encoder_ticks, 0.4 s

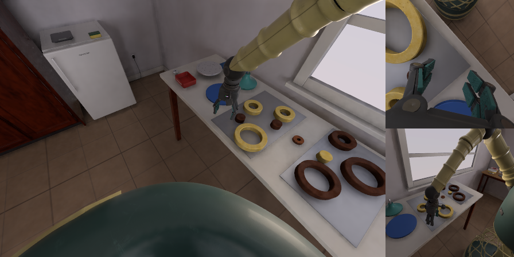R joints 135 -8 35 102 -31 -40 55, 657 134 69, 0 0 -100, -1 100 0, 74. Torso joints 580. Camera 117 35 602, 55 28 -79, 46 -89 0
3584,1958,2448,3210,1699,1593,2675,74,580

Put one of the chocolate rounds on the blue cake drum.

3584,2024,2456,3215,1649,1556,2536,74,580
